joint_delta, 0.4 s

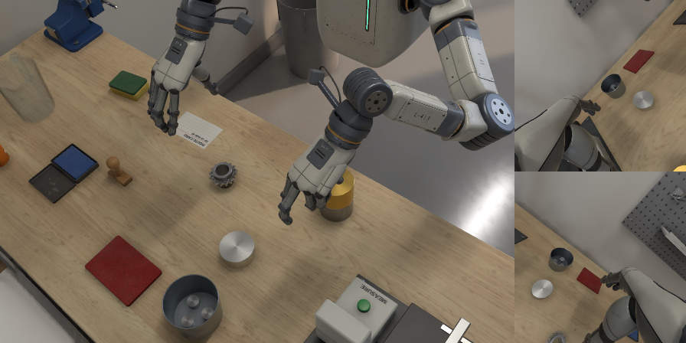R joints 102 23 -74 86 -113 93 -121, 529 -46 311, 0 0 -100, 100 0 0, 96, tips 15 -12 123, 21 106 124, 4 106 125, -13 107 122, -28 104 102. L joints 62 47 -35 101 60 -92 21, 511 211 226, -1 0 -100, -97 24 1, 96, tips 15 12 123, 23 -106 124, 6 -106 125, -10 -40 66, -21 -39 60. Torso joints 649. Camera 908 556 995, -39 -47 -79, -65 75 -12

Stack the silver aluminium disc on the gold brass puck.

L496395440409443575455500t500500500i499500500m500500500r500500500l500500501
